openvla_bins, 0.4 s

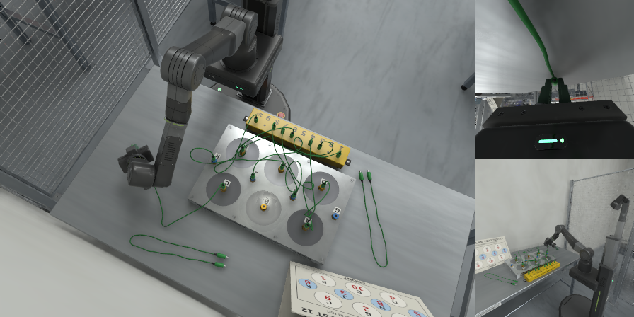R -386 -35 1284, -35 -39 85, -89 43 -17, 12. Base. Camera 1195, 0 -38 -93

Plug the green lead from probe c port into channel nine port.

132 125 103 128 128 128 1 128 128 128
